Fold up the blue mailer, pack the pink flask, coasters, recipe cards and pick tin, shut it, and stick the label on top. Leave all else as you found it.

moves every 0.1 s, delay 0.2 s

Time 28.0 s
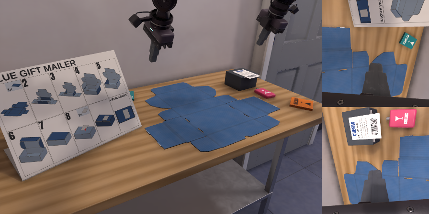C528 R611562517481593533545538419000e685472460 L500561453481593533455462581000e509478357

hold
hold
R501501498 L501501498
R502506498e497509500 L501506497e501509504
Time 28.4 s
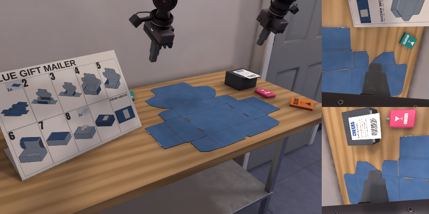C528 R610563518482593533545537419000e685472460 L499562454481593532455462581000e509478358

R502513498e495517501 L501513498e501517505
R501519499e495521501 L501519499e501521505
R500522500e494521501 L501522500e502520505
R500520499e495520501 L501520499e501519505
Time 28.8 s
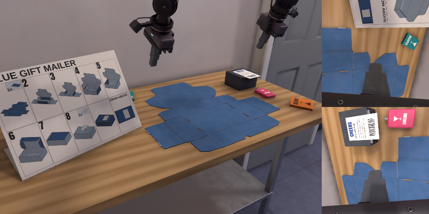C528 R610568518482593533545538419000e685478460 L500567453481593533455462581000e509484357

R501515499e496517500 L500515499e502517504
R501516498e496519500 L501516498e502519504
R501520498e495524501 L501521498e501523505
R501520499e495523501 L501519499e501522505
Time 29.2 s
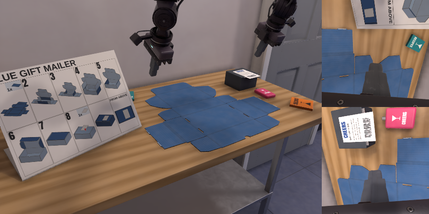C528 R610577518481593533545538419000e685486460 L500576453481593532455462581000e509492358

R501518499e495520501 L501517500e501520505
R501516499e496519500 L501517499e502519504
R501519499e496521500 L500519498e502521504
R501522498e495524501 L501521498e502523504
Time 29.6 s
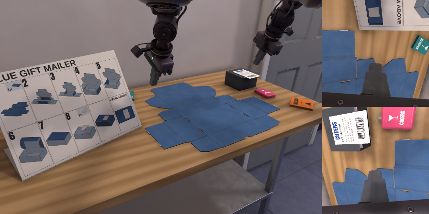C528 R610586518482593533545538419000e685495460 L500585454481593532455462581000e509501358

R500518498e495520501 L501517499e501520505
R501514499e496517500 L500514499e502516504
R500516499e496520500 L501517499e502519504
R501521499e495524501 L501522499e501524505
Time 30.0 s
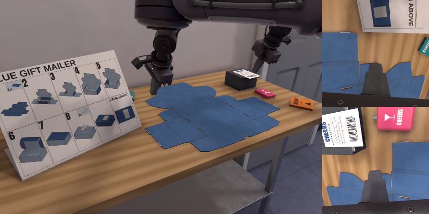C528 R610594518481593533545538419000e685503460 L499593453481593533455462581000e509509358

R501520499e495522501 L501519499e502522504
R501516499e495518501 L500515499e501518504
R501511499e497516500 L500512498e501515503
R501505499e497512500 L501506498e501511503
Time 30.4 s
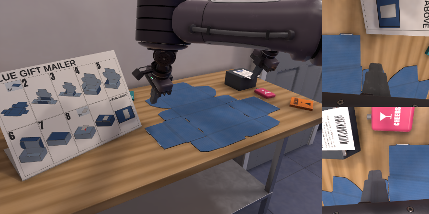C528 R610603518482593533545537419000e685512460 L500602454481593533455462581000e509518358

hold
hold
R500500498
hold
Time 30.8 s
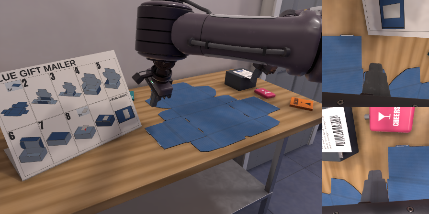C528 R610604518481593533545538419000e685514459 L500603453481593533455462581000e509520357

hold
R500507501 L499508501
R497518504 L496520503
R495529508500499500500 L494530506500499500500
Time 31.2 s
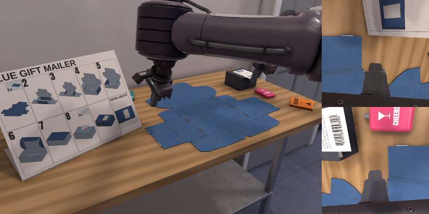C528 R610605518482593533545538419000e684515460 L499605454481593533455462581000e510521358

R493534510 L494536509
R495531509 L495533508
R498524505 L497524504
R500516501 L499516500
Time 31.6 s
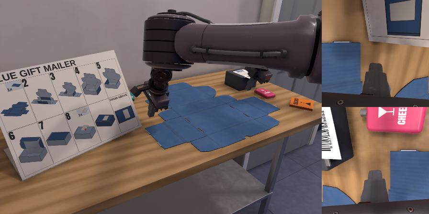C528 R607619522482593532546537419000e677523460 L496619457481593532454463581000e513528364

R501512498 L501511499
R502507496 L502507496
R504503493 L504502494
R507502487e505496500 L507502487
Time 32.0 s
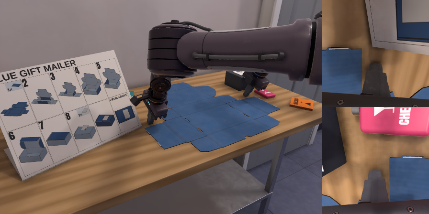C528 R607625522481593533546538420000e675526460 L496625458481593533454462580000e513531365

R511502480e511497500 L511502480
R514502475e517500499 L512502475
R515502474e516500499 L513501474
R514502475e513497499 L513501474
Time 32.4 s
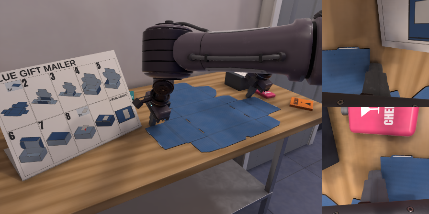C528 R610625516481592534546539420000e682524460 L499625452480592533454461580000e510530359

R512502477 L513501477e495497487
R511502479 L511502480e496497489
R509502483 L510501484e498498494
R507502488 L507501488
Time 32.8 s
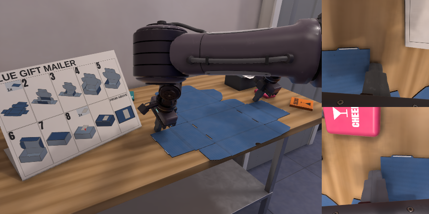C528 R615625507481592534546539420000e689522459 L505625443480592533454461580000e508529351

hold
hold
L501501498
hold
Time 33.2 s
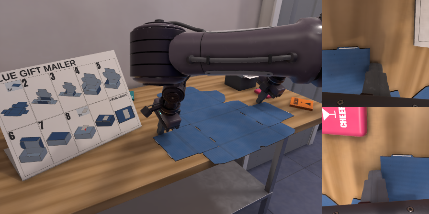C528 R616625505481592533546538420000e691522459 L506625440481592533454462580000e507529349

R501498500 L500497500
R500492502500500500537 L499490502500500500535
R496481489500500501500 L515482506498500496500
R493471466498500503540 L542479507493500490540
R492469448498500504540 L562481509490501487540
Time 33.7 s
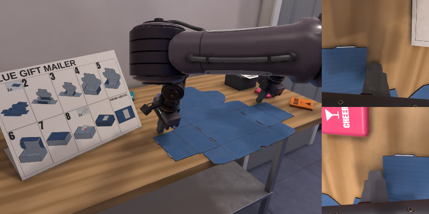C528 R615621503481592533546538420003e692521459 L508621441483594531453465581000e507528350

R492474439499499505540 L570486511490501486540
R490484435500498505540 L570494513491501486540e520502540
R487497433500498506528 L567503514492502486540e523506539
R485506435501497506500 L556509512494502488533e522510533
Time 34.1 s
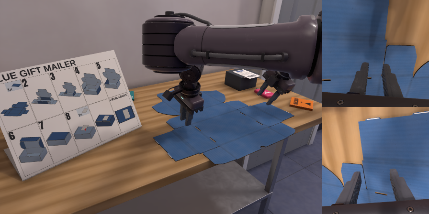C528 R612610478473591531544540420061e700518457 L537616446503598518449486585037e513527365

R485510438502497506500e484509505 L542511509496501491500
R485510438502497506500 L525513505498501495500
R485508438502497506503 L512516501
R486508444502497505500 L504515499500500499500
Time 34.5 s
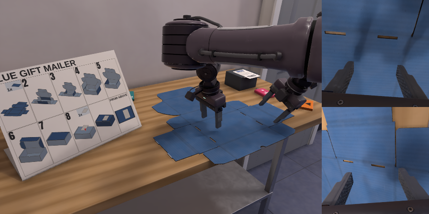C528 R605614451464588532544546423075e694522458 L556621451517598511450499587070e521531376

R489507456501498504500 L500510499
R493505472 L499506499
R497502489500499501500
hold
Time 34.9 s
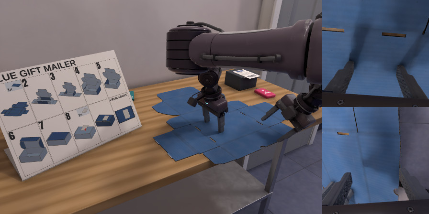C528 R601617431458585532543550425078e682530460 L557624451518598511450500587070e522533377

hold
hold
hold
hold
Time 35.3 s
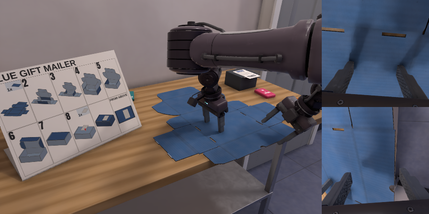C528 R601617431457584532543550425078e682530460 L557624451518598510450500587070e522533377

hold
R500500500
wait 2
R501500500501500500500e498497500
R502506503504500502500e502499500
R502512507506500503500
R499517510505500503500
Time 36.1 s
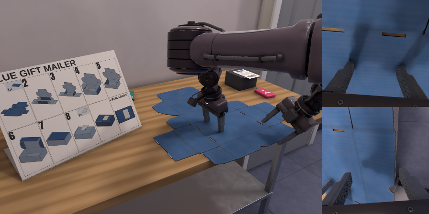C528 R601618432456583534542553426078e682529460 L557624451518598510450500587070e522533377

R494519512
R491518512501500501500
R491514509501500500491
R495499504
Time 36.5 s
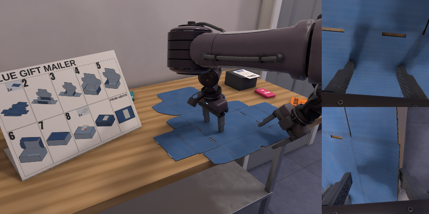C528 R599627437454580538541557429078e681531459 L557624451518598510450500587070e522533377

R499485501500500500472
R500478500e506492501
R499477502500500500460e505491502
R495478506500500501460e505491501
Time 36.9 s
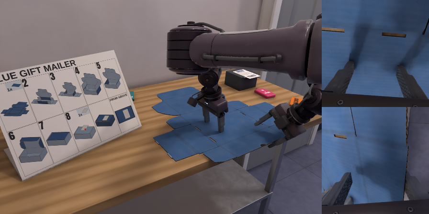C528 R598623438454580539541558429071e682530460 L557624452518598510450500587070e522533377

R493480508500500501460e503491501
R495489504500501500467e498497500
R499498498
hold
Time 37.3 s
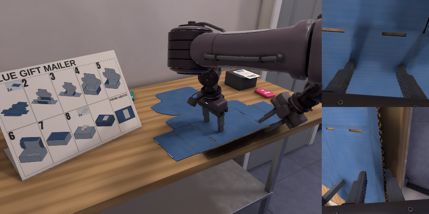C528 R597616440454580538541558429013e683527460 L557624452518598510450500586069e522533377

hold
hold
R499499499500500500491
hold
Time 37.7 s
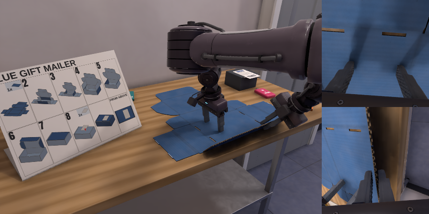C528 R597616439454580538541558429009e683527460 L557624452518598511450500586069e522533377

hold
hold
R499499500496500499500
R497498502491500496500
R497497504487500493500
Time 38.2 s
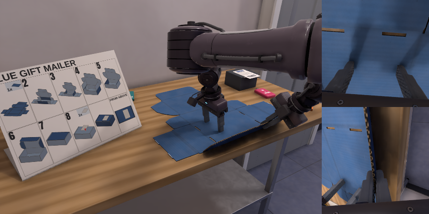C528 R597616439454580538542557429003e683527460 L557624452518598511450500586069e522533377

R497497504485501492500
R497497505485501492500
R497498505485501492500
R497498504485501492500
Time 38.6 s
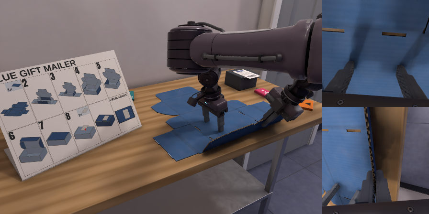C528 R596615441464591522547538420003e682524460 L557624452518598511450500586069e522533377

R497499504485501492500
R497499505485501493500
R497500505486501493500e485497501
R498501503489501495500
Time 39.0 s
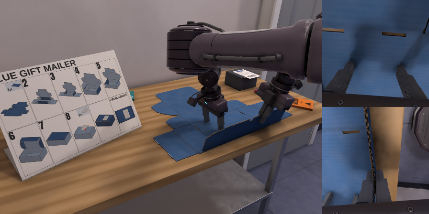C528 R594614444477597501551513415003e678523460 L557624452518598511450500586069e522533377

R500503501
R501504499
R501505499499501500500
hold
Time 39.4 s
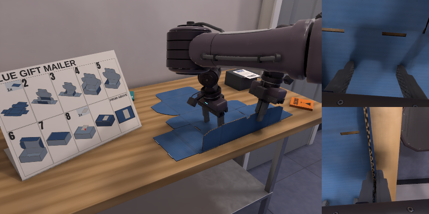C528 R593614445483598489551499414003e675522460 L557624452518598511450500586069e522533377

hold
L491488499501500499476
L482471500502499497460
L478460502503499496460
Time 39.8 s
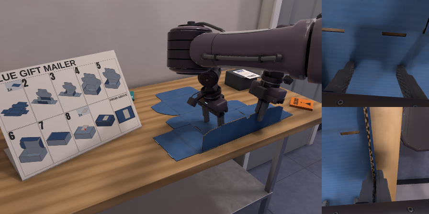C528 R593614445483598489551499414003e674522460 L557624452518598510450500587070e521533376

R501503498 L477462500503499495460
R501496498 L467475501504496490500
R501486498 L457490501505493484460
R500475499 L453497500506492481470
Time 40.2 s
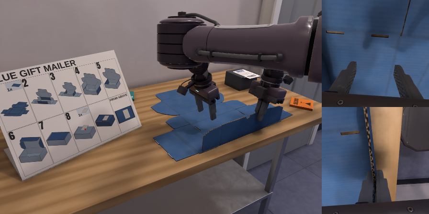C528 R593614445483598489551499414003e675521460 L546609453525596515448500585047e515528368

R500468500 L453497499507492481471
R502466500 L452499500506492481500
R503467500 L453503501505493481500e514503522
R502472500e501485499 L462515499504495487500e520506530
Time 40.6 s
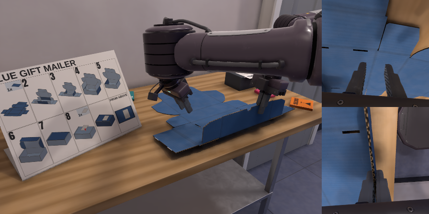C528 R593602445483598489550499414003e677516460 L525607453548583528439509579023e512531363

R502479499e499483498 L472525497503496494500e523516530
R501488499e499489499 L489528497502498498500
Re498498500 L502522500
R502500498 L510517503
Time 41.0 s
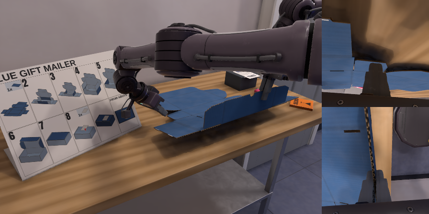C528 R593591445483598489550499414003e678510459 L509616452559572536436515575000e520536373

L515513505
L520506508
R501501499 L520501509
R501508499e497499500 L514498505
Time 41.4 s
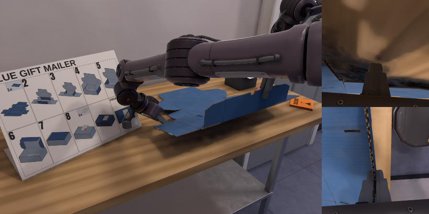C528 R593591445483598489550499414003e678510459 L513623455559572536436515575000e522540375

R501517499e495501500 L507498501
R500525499 L504497499
R500531499 L504497499
R500534499 L504497499499500501500
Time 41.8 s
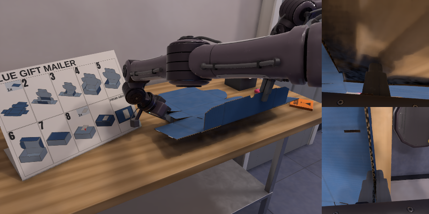C528 R594597445483598489550499414003e677511460 L517623458559572536436515575000e522540375

R501533500 L505497500
R502527499
R502520499 L505497500500500502500
R501511499 L509492502500501509500
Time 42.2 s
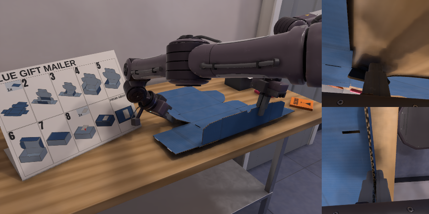C528 R593611445483598488550499414003e675519460 L518622458558573535436515575000e522539375

L512485505501503516500
L514482507501504520500
L516483509500504522500
L518487511499504523500
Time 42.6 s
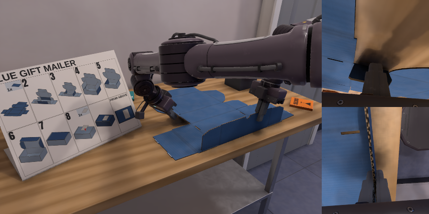C528 R593614445482598489550499414003e675520460 L521618460546582535436504577000e516536368

L519492512497504523500
L521498513495504521500
L523502513493502517500
L522507512493501514500
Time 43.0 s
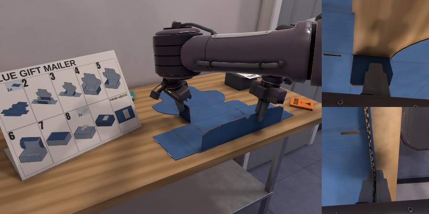C528 R593614445483598489550499414003e675520460 L529613465518594530443485581000e519531373

L519513511494500512500
L516519508495500509500
L513522505496500507500
L508516502497500504500
